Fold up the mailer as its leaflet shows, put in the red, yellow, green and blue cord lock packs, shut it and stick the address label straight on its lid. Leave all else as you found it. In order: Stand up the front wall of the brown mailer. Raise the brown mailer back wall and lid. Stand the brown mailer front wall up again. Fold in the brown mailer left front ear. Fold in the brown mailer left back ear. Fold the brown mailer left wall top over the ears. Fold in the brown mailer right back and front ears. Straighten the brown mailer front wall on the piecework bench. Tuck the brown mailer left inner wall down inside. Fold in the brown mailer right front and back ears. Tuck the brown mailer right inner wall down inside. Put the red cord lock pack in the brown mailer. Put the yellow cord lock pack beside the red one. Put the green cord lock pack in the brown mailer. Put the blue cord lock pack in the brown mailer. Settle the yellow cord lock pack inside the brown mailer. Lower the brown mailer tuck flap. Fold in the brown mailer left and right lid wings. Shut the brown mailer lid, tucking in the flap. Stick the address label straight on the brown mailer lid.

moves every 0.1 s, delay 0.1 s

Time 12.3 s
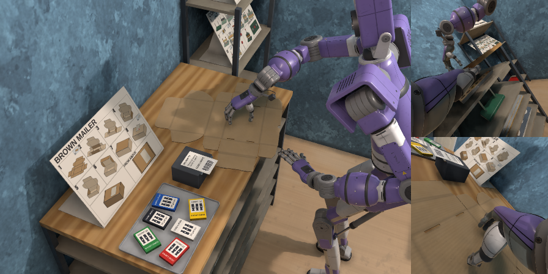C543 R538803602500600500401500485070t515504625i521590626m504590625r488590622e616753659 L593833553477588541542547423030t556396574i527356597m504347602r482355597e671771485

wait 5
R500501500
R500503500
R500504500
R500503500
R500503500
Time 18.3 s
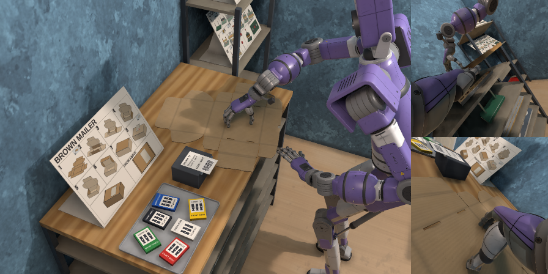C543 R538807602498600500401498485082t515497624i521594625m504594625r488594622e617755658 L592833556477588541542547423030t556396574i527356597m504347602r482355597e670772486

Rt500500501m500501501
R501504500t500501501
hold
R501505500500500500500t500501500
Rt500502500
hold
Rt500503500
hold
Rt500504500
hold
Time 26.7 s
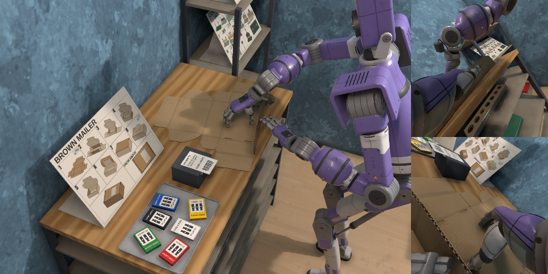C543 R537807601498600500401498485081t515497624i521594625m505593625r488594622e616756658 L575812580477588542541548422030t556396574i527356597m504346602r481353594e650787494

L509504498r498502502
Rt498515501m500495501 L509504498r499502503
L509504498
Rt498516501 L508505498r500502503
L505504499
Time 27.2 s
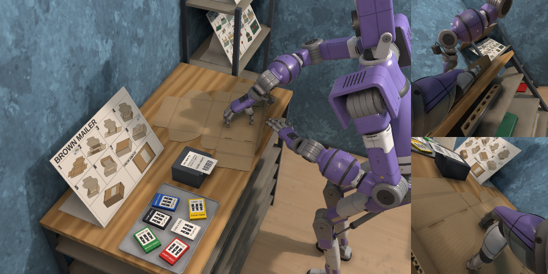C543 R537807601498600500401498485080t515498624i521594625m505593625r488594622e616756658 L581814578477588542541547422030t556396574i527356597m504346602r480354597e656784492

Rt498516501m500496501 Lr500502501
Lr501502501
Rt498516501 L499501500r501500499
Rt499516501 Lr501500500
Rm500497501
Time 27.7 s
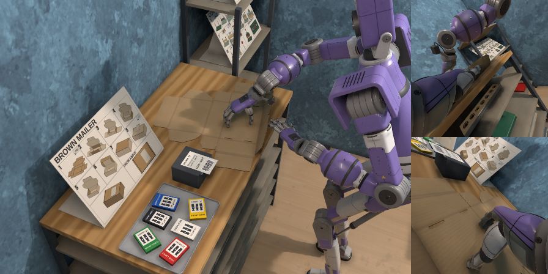C543 R537807601498600500401498485079t514499624i521594625m504593625r488594622e616756658 L582814578478588542541547422030t556396574i527356597m504346602r482358599e657783491

hold
Rt499516500 Lr499499499
Rt499510502i500506500m500503501r500506500 L501500498
Rt499503502i500510500m500511501r500509500 L506499493r499498498
Rt499499501i500509499m500515500r500508500 L509498488
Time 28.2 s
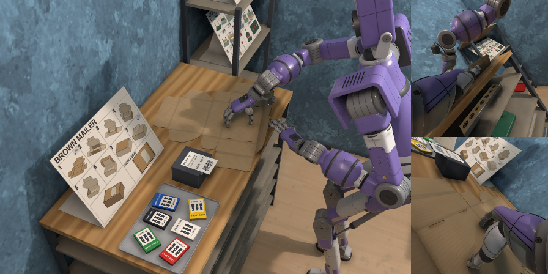C543 R537807601498600500401498485081t514500625i521598625m504593626r488598622e616756658 L583814577478588542541547422030t556396574i527356597m504346602r482357599e657783491

R501512502t499496500i500505499m500517500r500507500 L511499487r500497497
R502511502t499494499m500514499 L510498487500501500500r500499499
R503509502t499492498 L508498486
R503507502t499490497m500503499 L503495485499503499500e495487479
R502504502t500489497m500497500 L496492482499506499500
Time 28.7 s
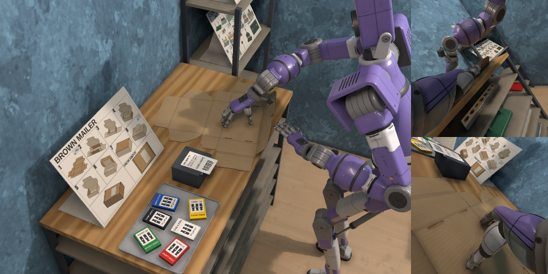C543 R537807601499600500401499485096t514498626i521605624m504612625r487607622e616755658 L588813570478588542541547422030t556396574i527356597m504346602r482355597e660776481

R501502501t500491497m499495500 L491490480500507500500
R501499500t501494497m499494500 L487490480500508500500e466483467
R502497500500501500500m499494500 L485489480499509500500
R501496501500502500500t501501501 L484488480499509500500
R501497501500503500500t500503502m500499501 L483488480499509499500
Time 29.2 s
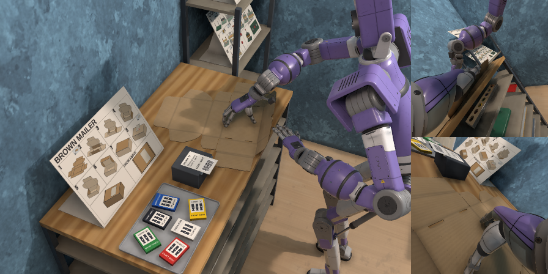C543 R538807602498600500401498486096t515485621i521606624m503606625r487607622e617756659 L582807559485589543528546416030t556396574i527356597m504346602r482355597e645766464

R501499502500503500500 L482488480498508499500e471480483
R502500502500504500500m501500500 L478487482497508500500
R503500502500505500500 L474487485496507499500
R503500503500505500500 L470487488494507499500
R503501503500505500500 L467488489493507499500
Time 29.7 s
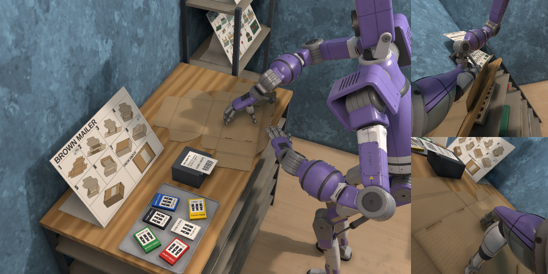C543 R539806603498600500400498493096t515488623i521606624m504606625r487607622e617756659 L570799549493591540515541410030t556396574i527356597m504346602r482355597e627756455

R503501503500505500500 L467489489492506499500
R503501503500505500500 L468490489492506500500
R504500503500505500500 L467489489492506500500
R503500502500505500500 L466489490492506499500
R502501502500505499500 L466490491492506499500
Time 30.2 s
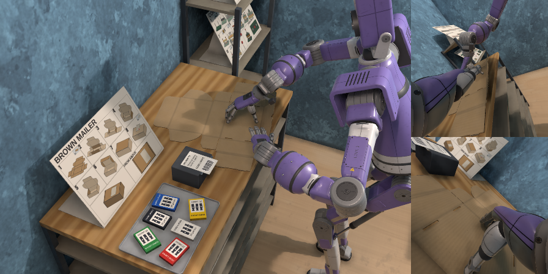C543 R541806605498600500400498503096t515488623i521606624m504606625r487607622e619758659 L552793542498596527504527404030t556396574i527356597m504346602r482355597e605748454

R502501501500505499500 L465492492493506500500
R503500502500505500500 L464496494493506501500
R503500502500505500500 L462501500493507501500
R503501503500505500500 L461504506492508501500
R502501503500505500500 L460507510492509502500
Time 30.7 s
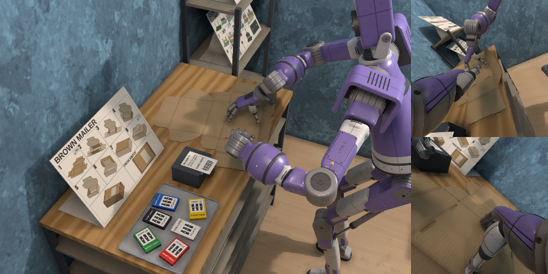C543 R542806606499600500401499513096t515488623i521606624m504606625r487607622e619759658 L532792539501599513491513401030t556396574i527356597m504346602r482355597e587748463

R502501504500506500500 L460508511492509502500
R503500502500505500500 L460508510492509502500
R503500502500504500500 L470506508494507502500
L487503504
hold
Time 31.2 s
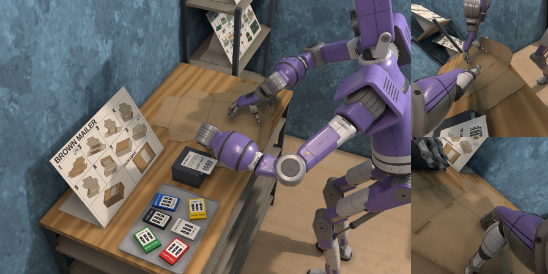C543 R543806607498600500402498522096t515488623i521606624m504606625r487607622e620760658 L514796543501600500476500403030t556396574i527356597m504346602r482355597e569754486

L500500500
hold
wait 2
L500500501
hold
hold
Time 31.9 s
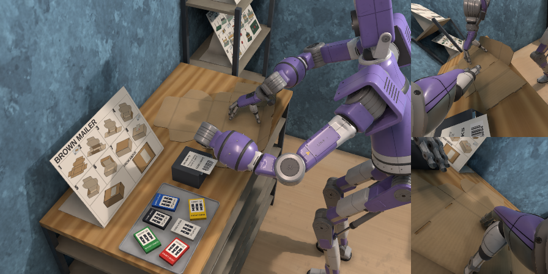C543 R543806607498600500402498522096t515488623i521606624m504606625r487607622e620760658 L514796543500600500476500403030t556396574i527356597m504346602r482355597e568754487

hold
R499502500
R498505500
R498506500501499499500
R498506501
R498507501 L500500500
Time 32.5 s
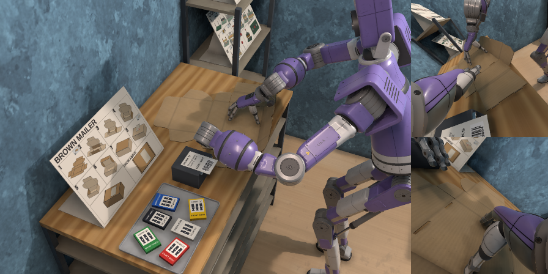C543 R543807607498600500402498522096t515488623i521606624m504606625r487607622e620761657 L514796543500600500476500403030t556396574i527356597m504346602r482355597e568754487

Rm500502501
Rm500504501
hold
R500506501t501502501m500505501
R500505501m500506501
Rm500507501
hold
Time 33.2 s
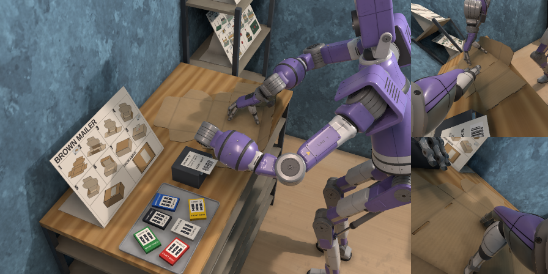C543 R542807607497600501402497521096t515487623i521606624m504605626r487607622e620761657 L514796543500600500476500403030t556396574i527356597m504346602r482355597e568754487

Rm501506500
Rm501505499
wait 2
R501505501t500502501
R504505501499501498500m500502500
R506505500
R508505500500502498500m499499500
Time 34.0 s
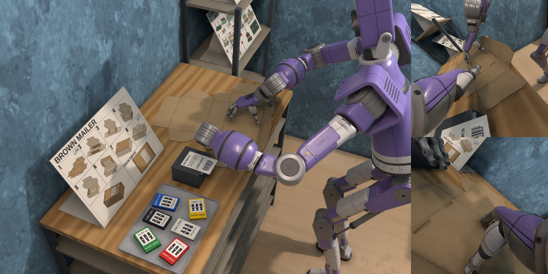C543 R543808607498600501402498522096t515490624i521606624m505611625r487607622e620761657 L514796543500600500476500403030t556396574i527356597m504346602r482355597e568754487

R511505501t500498500m499497501
R513506501500502499500t500496499m499495501
R514506500500503499500m499494501
R516506499499503499500t500496499m499494501
R517506500499503499500t500495498m499494501
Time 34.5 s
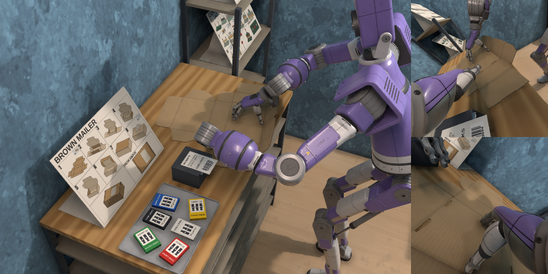C543 R548807608499600501403499526096t515491624i521606624m504609625r487607622e622762658 L514796543500600500476500403030t556396574i527356597m504346602r482355597e568754487

R518506500500503499500t500494498m500495501
R519506500500503498500t500494498m500495501
R519506499500504498500t500494498
R519506499500504498500
R519506500500503498500m499497502
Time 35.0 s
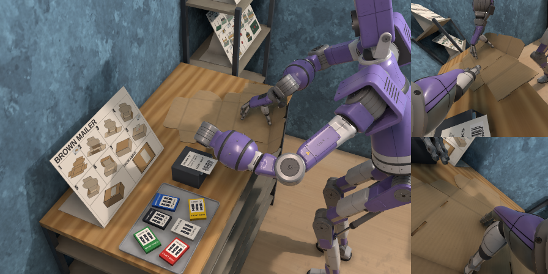C543 R556807607499600500405499532096t515489623i521606624m504606625r487607622e626764660 L514796543500600500476500403030t556396574i527356597m504346602r482355597e568754487

R518506500500503498500t500494498
R517506500499503498500m499498501
R517506499499503498500m500498501
R517506500500503498500m500498501
R515506500500503498500m500498501
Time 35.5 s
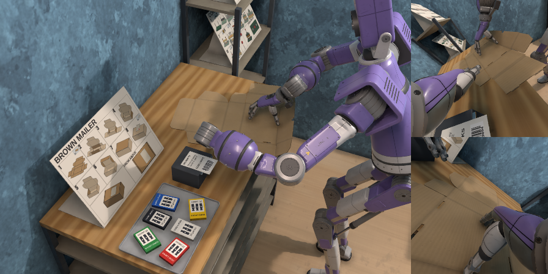C543 R564807607499600500407499537096t515487623i521606624m504606625r487607622e630767661 L514796543500600500476500403030t556396574i527356597m504346602r482355597e568754487

R513506500t500497499
R511506500500502498500
R509505500t500498499
R507505499t500499500
hold
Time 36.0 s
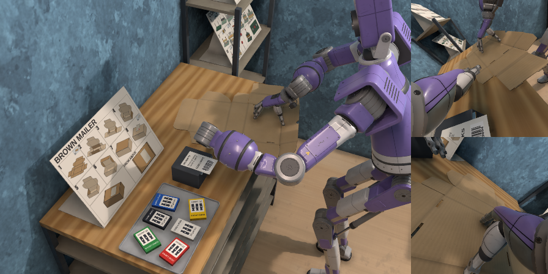C543 R569807607500600500408500540096t515485622i521606624m504607625r487607622e632768661 L514796543500600500476500403030t556396574i527356597m504346602r482355597e568754487

Rm499497501
R503505500t500500499
Rt500500499
Rt500501500m499496500
Rt501501501m499495500
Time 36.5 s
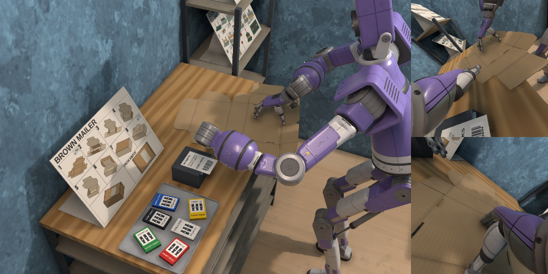C543 R569807607500600500408500540096t515486621i521606624m504608625r487607622e632768661 L514796543500600500476500403030t556396574i527356597m504346602r482355597e568754487

Rt501504502
Rt500505502m499495501
Rt500505502
Rt500506502
Lt504508503
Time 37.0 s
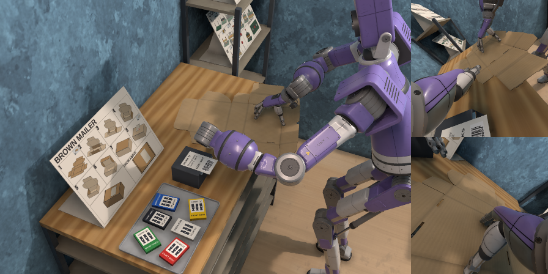C543 R570807607501600500408501540096t515487623i521606624m504607625r487607622e633768661 L514796543500600500476500403030t556396574i527356597m504346602r482355597e568754487

Lt503508503
Rm500494502 Lt503508502
Lt507509500
Lt511511500
Lt515513501
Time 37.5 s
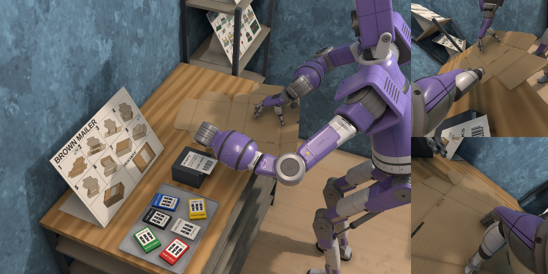C543 R570807607500600500408500540096t515489623i521606624m504607625r487607622e633768661 L514796543500600500476500403040t560406578i527356597m504346602r482355597e568754487

Rm500494501 Lt515514502
Rt500503501 Lt510511503
Lt503508505
Rm500493501 Lt497506508
Lt494505509
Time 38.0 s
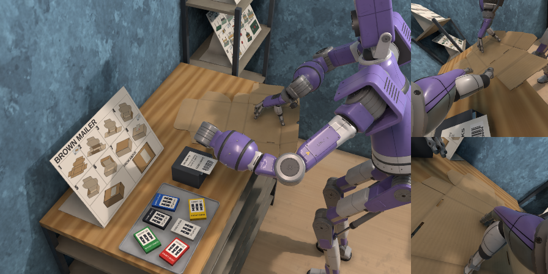C543 R570807607500600500408500540096t515488623i521606624m504607625r487607622e633768661 L514796543500600500476500403059t577425582i527356597m504346602r482355597e568754487

Lt494504508
Lt494503507
R501501500500500501500t499503500 Lt495502505
R502503500 Lt495502504
R503505500501500503500t499502500 Lt496501503
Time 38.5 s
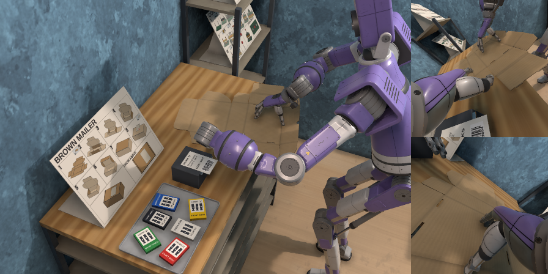C543 R570807607499600500408499540096t515489623i521606624m504602626r487607622e633768661 L514796543500600500476500403065t568431594i527356597m504346602r482355597e568754487

R504505499502500504500m500500501 Lt497501503
R504504499503500505500
R503504500503500506500t500502501m500501500
R503504500503500506500m500502500
R503504499503500507500m500502499 Lt501499499
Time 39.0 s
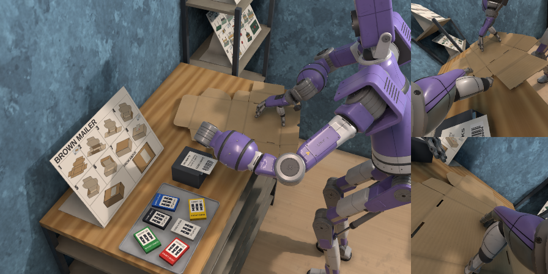C543 R570806607491600504409490540096t515489623i521606624m504603626r487607622e634769661 L514796543500600500476500403066t564433598i527356597m504346602r482355597e568754487

R503503499503500507500m500503499
R503503499504500507500t501502500m500503499 Lt501499499
R502503499504500507500t501501500m500503500 Lt502500498
R502503499503500506500 Lt502500498
R502503500502500505500m500502500
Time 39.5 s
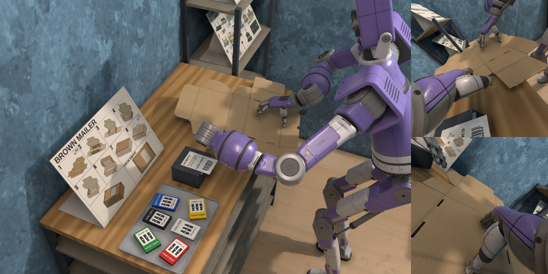C543 R571806606480598509411478540096t514490623i521606624m504605625r487607622e636771660 L514796543500600500476500403065t566431596i527356597m504346602r482355597e568754487

R502504500502500504500t502501500 Lt501499499
R501504500502500503500 Lt501499499
Rt502501500 Lt501499499
R500504501t503502500
hold
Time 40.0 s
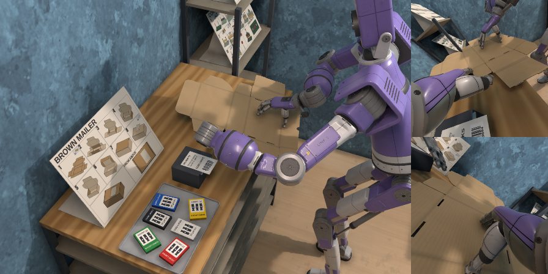C543 R572805606475596511412472539096t514490623i521606624m504607625r487607622e637772660 L514796543500600500476500403064t568430594i527356597m504346602r482355597e568754487

Lt499501501
hold
Rt503502501 Lt498501502
Rm500499500 Lt498501502
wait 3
Rt504502500
Lt501500499
Lt501499499
Rt504502501
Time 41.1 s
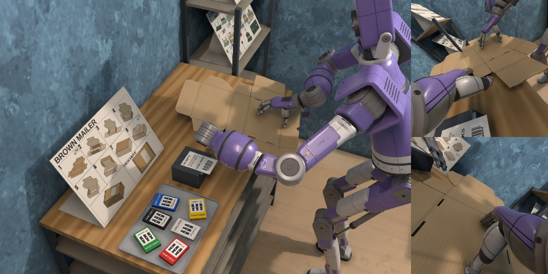C543 R572805606475596511412473539096t515490623i521606624m504607625r487607622e637772660 L514796543500600500476500403065t566432596i527356597m504346602r482355597e568754487

Rm500499501 Lt501499499
hold
Lt501500499
Rm500499500
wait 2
Lt499500501
Rm499499500
Lt499501501
Lt499501501
Rt503502500
hold
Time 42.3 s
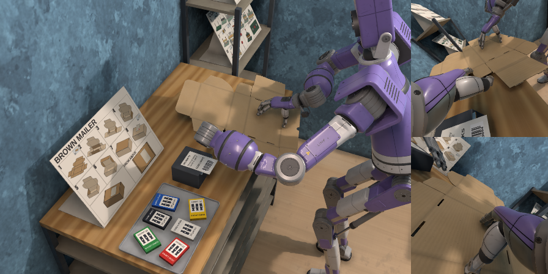C543 R572805606475596511412472539096t515490623i521606624m504607625r487607622e637772660 L514796543500600500476500403066t566432596i527356597m504346602r482355597e568754487

hold
hold
Rt503502501m500498501
Lt501499499
hold
hold
hold
Rt503502500
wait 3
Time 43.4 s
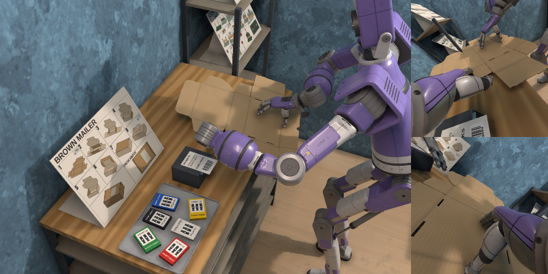C543 R572805606475596511412472539096t515490622i521606624m504607626r487607622e637772660 L514796543500600500476500403065t567431595i527356597m504346602r482355597e568754487

hold
hold
hold
hold
Rm500498500
hold
Lt499500501
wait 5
Lt501500499
hold
hold
Lt501500499
hold
hold
hold
Lt499500501
hold
hold
Lt499501501
hold
hold
hold
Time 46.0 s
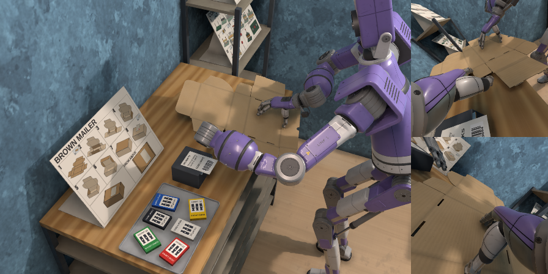C543 R572805606475596511412472539096t516490622i521606624m504606625r487607622e637772660 L514796543500600500476500403065t566432596i527356597m504346602r482355597e568754487

L498501499500497500500
L497502498500495500500
L497502497500494500500t501499499
L498502497500493500500
L497502497500493500500
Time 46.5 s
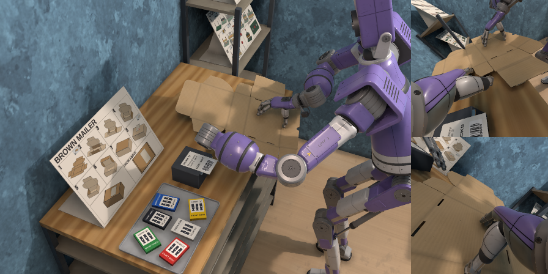C543 R572805606475596511412472539096t516490622i521606624m504606625r487607622e637772660 L513796542500600500484500401065t566432596i527356597m504346602r482355597e569754486

L497502497500494500500t501500499
L496501498500494500500
L496502498500494500500
L497502498500494500500
L498502498500494499500t499500501
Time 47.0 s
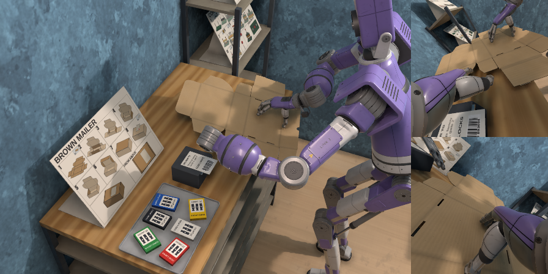C543 R572805606475596511412472539096t516490622i521606624m504606625r487607622e637772660 L511797541500600500496500400065t567431595i527356597m504346602r482355597e571755483

L497501498500493500500
L496501497500493500500t499500501
L497501497500494500500t499500501
L497502498500494500500
L497503499500495500500
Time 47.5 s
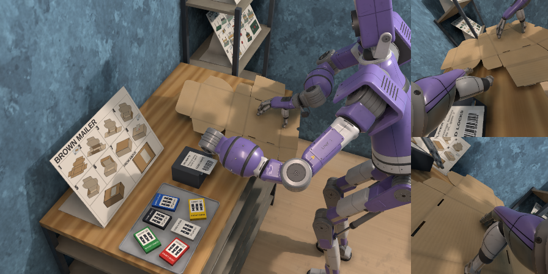C543 R572805606475596511412472539096t516490622i521606624m504606625r487607622e637772660 L510798539500600500508500400065t566431596i527356597m504346602r482355597e572755481

L497504501500495500500
L497506503
L498508506500498500500t501500500
L498510507t501500499
L498511508
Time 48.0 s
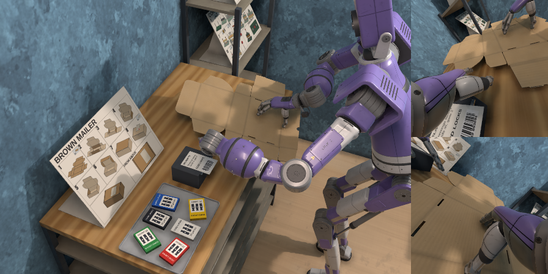C543 R572805606475596511412472539096t516490622i521606624m504606625r487607622e637772660 L508801541500600500515500401065t566431596i527356597m504346602r482355597e573756482

L498511509
L499511508t501500499
L499510508
L499509508
L499508508
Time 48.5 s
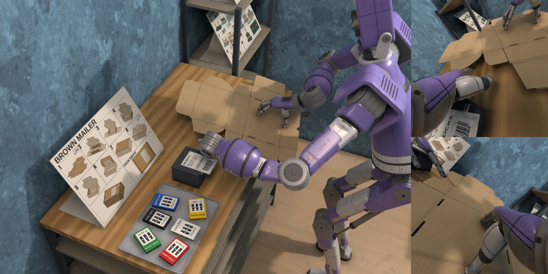C543 R572805606475596511412472539096t516490622i521606624m504606625r487607622e637772660 L508806545500600500515500401065t567431595i527356597m504346602r482355597e572759486

L499508508t499500501
L498508508
Rm500498501 L498508508t499500501
L499507508t499500501
L499506509
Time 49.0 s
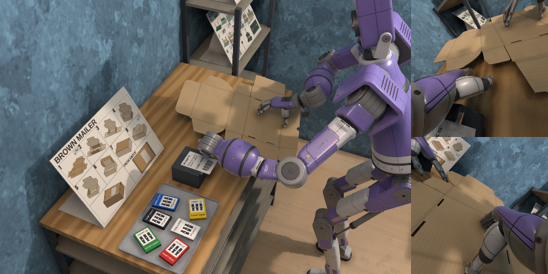C543 R572805606475596511412472539096t516490622i521606624m504606625r487607622e637772660 L507810549500600500515500401065t567431596i527356597m504346602r482355597e571761490

L498505509
L498504509
L498503506
hold
Lt501500499
